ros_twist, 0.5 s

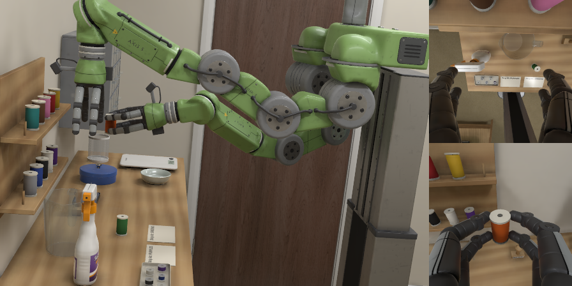R 646 -69 297, 96 -7 -26, -7 -100 0, 25, tips 18 -21 146, 18 20 146, -18 20 146, -18 -21 146. L 681 198 345, 0 0 -100, 0 -100 0, 126, tips 18 74 147, 18 -74 147, -18 -74 147, -18 74 147. Camera 513 1652 645, -9 -97 -22, -99 7 9

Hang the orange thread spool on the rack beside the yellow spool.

right_twist: {linear: {x: 0.077, y: 0.041, z: 0.107}, angular: {x: 0.01, y: 0.01, z: 0.08}}
right_gripper: {position: 0.010}
right_thumb: {thumb_x: 0.000, thumb_y: 0.000, thumb_z: 0.000}
right_index: {index_x: 0.000, index_y: 0.000, index_z: 0.000}
right_middle: {middle_x: 0.000, middle_y: 0.000, middle_z: 0.000}
right_ring: {ring_x: 0.000, ring_y: 0.000, ring_z: 0.000}
left_twist: {linear: {x: 0.000, y: 0.000, z: 0.000}, angular: {x: 0.00, y: 0.00, z: 0.00}}
left_gripper: {position: 0.126}
left_thumb: {thumb_x: 0.000, thumb_y: 0.000, thumb_z: 0.000}
left_index: {index_x: 0.000, index_y: 0.000, index_z: 0.000}
left_middle: {middle_x: 0.000, middle_y: 0.000, middle_z: 0.000}
left_ring: {ring_x: 0.000, ring_y: 0.000, ring_z: 0.000}
